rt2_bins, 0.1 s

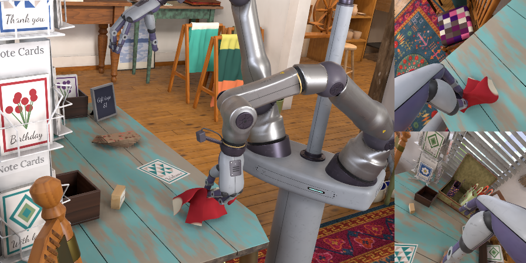R 414 -471 382, 0 0 -100, 89 -46 0, 106, tips 16 -12 136, 28 115 137, 5 116 138, -18 116 134. L 549 -95 87, -31 -57 -76, -36 -67 65, 0, tips 16 -36 137, 22 -52 137, 5 -54 138, -12 -53 134. Camera 1635 441 748, -81 -45 -38, -52 85 11

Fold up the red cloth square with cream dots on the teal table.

0 128 128 128 128 128 128 0 128 128 128 128 128 128 128 128 128 128 128 128 131 133 122 120 132 128 254 128 128 128 128 128 128 128 128 128 128 128 128
